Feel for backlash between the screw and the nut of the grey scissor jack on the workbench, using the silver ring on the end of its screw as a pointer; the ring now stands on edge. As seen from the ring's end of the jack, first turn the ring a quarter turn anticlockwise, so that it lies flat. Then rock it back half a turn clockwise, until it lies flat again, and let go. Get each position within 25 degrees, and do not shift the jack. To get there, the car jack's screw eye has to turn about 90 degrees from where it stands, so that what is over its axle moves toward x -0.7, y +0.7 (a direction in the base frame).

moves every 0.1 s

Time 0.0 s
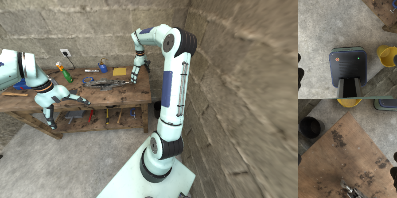C548 R482626428500600500434500424153t500408677i515590678m485590678e523539351 L392615330500600500566500576152t500592677i515409678m485409678e411532244

hold
R500500500499501500500t500501500i500499500m500499500
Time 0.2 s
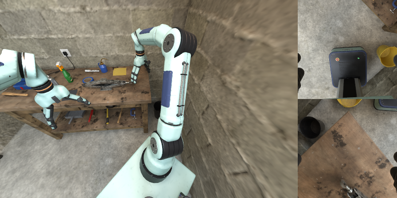C548 R482626427500600500434500425153t500408677i515590678m485590678e523539351 L392615330500600500566500576152t500592677i515409678m485409678e411532244

R500501500498502501500t500507503i500494502m500494502
R500503501497504501500t500501500i500499500m500499500
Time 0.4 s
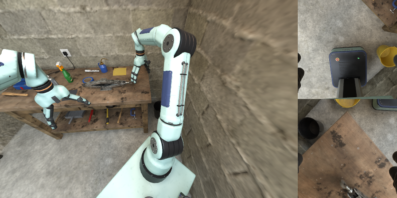C548 R482627428499600498433498426153t500412678i515587679m485587679e523540351 L392615330500600500566500576152t500592677i515409678m485409678e411532244

R501504501496505501500t500503499i500497499m500497499
R500505501495507502500i500498499m500498499
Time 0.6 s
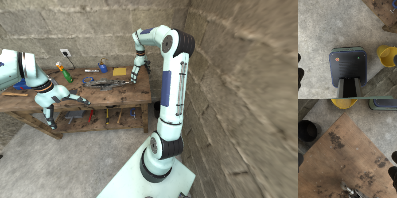C548 R482628428498600495430495429151t500413677i515586679m485586679e523541353 L392615330500600500566500576152t500592677i515409678m485409678e411532244

R500505502494508502500t500503499i500497499m500497499
R500506502492510503500t500504500i500496500m500496500
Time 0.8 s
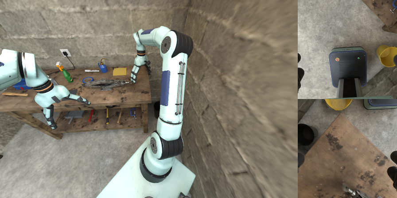C548 R482629428496599490425490434147t500414677i515584678m485584678e522542355 L392615330500600500566500576152t500592677i515409678m485409678e411532244

R499507504491511503500t500504500i500495500m500495500
R499508505490512503500t500504500i500495500m500495500
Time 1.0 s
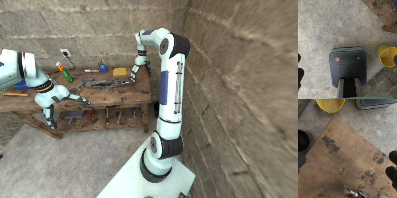C548 R481630429492598484420484442141t500417677i515580678m485580678e521545359 L392615330500600500566500576152t500592677i515409678m485409678e411532244

R499509505490512503500t500503500i500496500m500496500
R500509504490512504500t500503500i500496500m500496500
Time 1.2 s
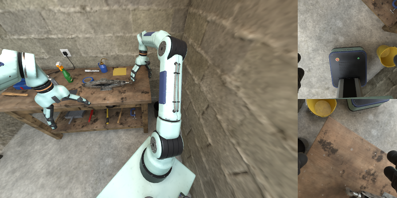C548 R481632430488597477416478450136t500419677i515578678m485578678e520549362 L392615330500600500566500576152t500592677i515409678m485409678e411532244

R500508504490512504500t500503500i500496500m500496500
R500508505490512503500t500503500i500496500m500496500
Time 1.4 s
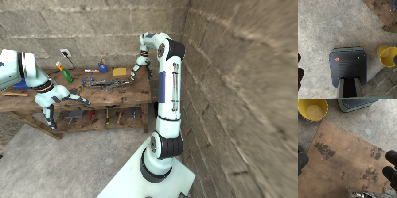C548 R481634430483594472412473460131t500422677i515575678m485575678e520552366 L392615330500600500566500576152t500592677i515409678m485409678e411532244

R499509504490512503500t500503500i500496500m500496500
R499510504490513503500t500503500i500496500m500496500
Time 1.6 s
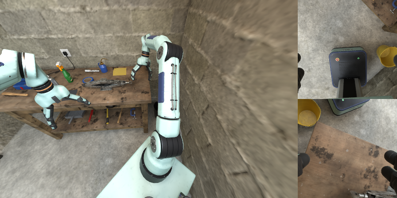C548 R481636431479592466410468470127t500424677i515573678m485573678e520556369 L392615330500600500566500576152t500592677i515409678m485409678e411532244

R499509505490513504500t500504500i500496500m500496500
R499509505490512504500i500496500m500496500
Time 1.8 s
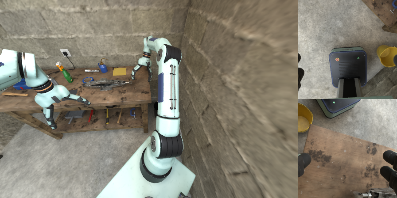C548 R480637432473588462409464482122t500426677i515570678m485570678e520560373 L392615330500600500566500576152t500592677i515409678m485409678e411532244

R499509506490512503500t500503500i500496500m500496500
R498509506490512503500t500503500i500495500m500495500
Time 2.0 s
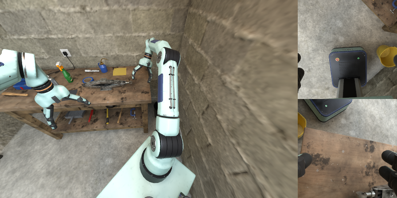C548 R480639433467585458408461493118t500428677i515568678m485568678e520565376 L392615330500600500566500576152t500592677i515409678m485409678e411532244

R499509506490512504500t500504500i500495500m500495500
R499509506490513504500t500506500i500495500m500495500
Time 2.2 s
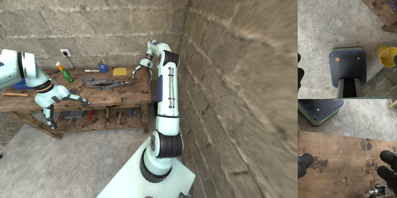C548 R479641435461580455409458504112t500430677i515565678m485565678e521569379 L392615330500600500566500576152t500592677i515409678m485409678e411532244

R499509506490513504500t500504500i500496500m500496500
R499509506491512503500t500505500i500495500m500495500
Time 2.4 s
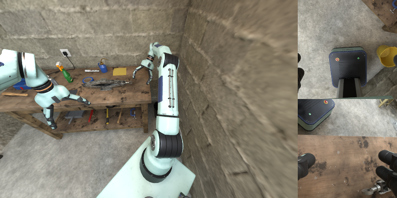C548 R479643436455576453411457516107t500433677i515562678m485562678e522574381 L392615330500600500566500576152t500592677i515409678m485409678e411532244

R499509507491512503500i500496500m500496500
R498509507490512504500t500506500i500495500m500495500
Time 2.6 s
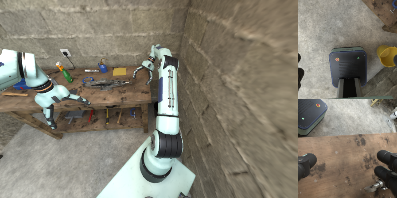C548 R479644437449572453414456527102t500436677i515560678m485560678e523578383 L392615330500600500566500576152t500592677i515409678m485409678e411532244

R498508507490513504500t500503500i500496500m500496500
R499509507490513503500t500503500i500495500m500495500
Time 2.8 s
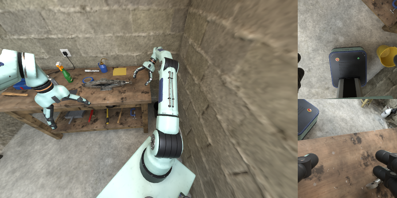C548 R478646439443567452418457538097t500438677i515557678m485557678e524582385 L392615330500600500566500576152t500592677i515409678m485409678e411532244

R498509507490512503500t500503500i500496500m500496500
R497509507490512504500t500506500i500495500m500495500
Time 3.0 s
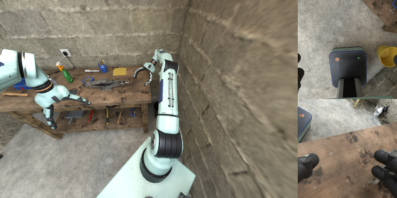C548 R477648441437562453423458548092t500440677i515555678m485555678e525586386 L392615330500600500566500576152t500592677i515409678m485409678e411532244

R497509507490513504500t500504500i500496500m500496500
R498509508491513504500t500506500i500495500m500495500
